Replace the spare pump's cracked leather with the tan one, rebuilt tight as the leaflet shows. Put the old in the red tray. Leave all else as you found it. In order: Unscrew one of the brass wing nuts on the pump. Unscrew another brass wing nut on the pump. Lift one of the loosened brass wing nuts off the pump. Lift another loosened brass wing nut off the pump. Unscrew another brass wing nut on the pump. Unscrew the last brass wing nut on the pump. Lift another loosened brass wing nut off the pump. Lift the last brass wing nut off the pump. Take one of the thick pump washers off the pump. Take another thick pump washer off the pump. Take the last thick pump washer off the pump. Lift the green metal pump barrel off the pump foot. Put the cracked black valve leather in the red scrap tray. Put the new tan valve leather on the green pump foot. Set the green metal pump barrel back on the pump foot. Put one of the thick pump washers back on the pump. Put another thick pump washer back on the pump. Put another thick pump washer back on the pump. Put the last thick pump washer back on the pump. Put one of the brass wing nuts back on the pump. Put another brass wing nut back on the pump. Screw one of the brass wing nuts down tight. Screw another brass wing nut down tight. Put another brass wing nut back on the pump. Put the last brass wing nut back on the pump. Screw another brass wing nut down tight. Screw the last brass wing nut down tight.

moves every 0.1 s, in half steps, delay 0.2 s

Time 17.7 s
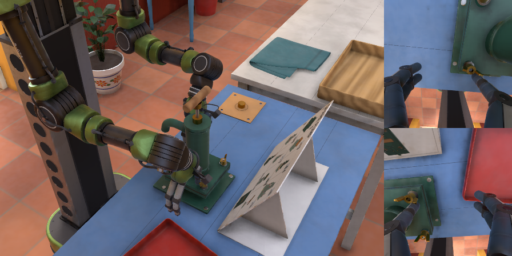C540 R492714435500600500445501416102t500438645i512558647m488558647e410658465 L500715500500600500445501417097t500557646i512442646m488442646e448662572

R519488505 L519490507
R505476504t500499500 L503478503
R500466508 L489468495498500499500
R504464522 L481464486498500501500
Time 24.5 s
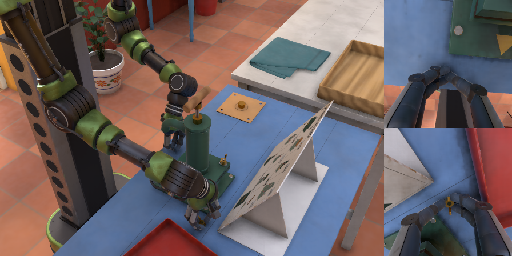C540 R503736431500600500414500448008t500487645i512511646m488513646e416656463 L479737510500600500444500417000t500502644i512495646m488495646e434659588

L498492501i500462501
L495482503t500531498i500472498m500470498
L495466503t500517497m500481496
L505446497499500502500t500508498m500492498
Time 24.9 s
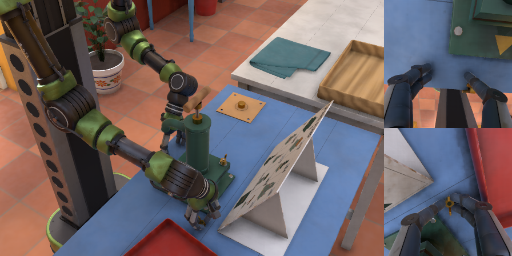C540 R503736431500600500414500448008t500487645i512511646m488513646e416656463 L479735510500600500444500417076t500547647i512454648m488454648e433659588

L521430493t500502499m500498499
L547424480498500501500
L571426470498500501500
L585426464497500503500
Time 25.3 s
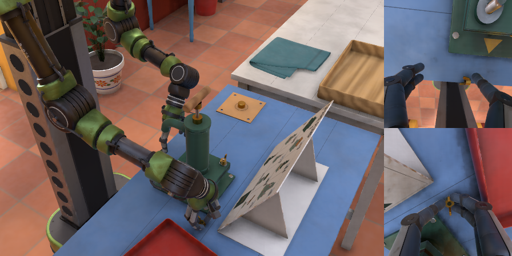C540 R502736431500600500414500448008t500487645i512511646m488513646e416656463 L482725509499600499444499417091t500555645i512447647m488446646e434660587

L586426466497500503500
L582428469497500503500
L572436475498500501500
L556448478498500501500
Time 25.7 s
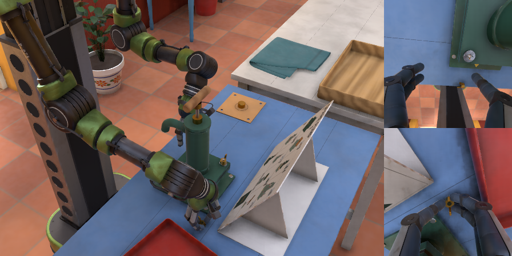C540 R503736431500600500414500448008t500487645i512511646m488513646e416656463 L499711502497600497445496417091t500555645i512447647m488446646e443662576

L542462485
L523478492
hold
L500496500
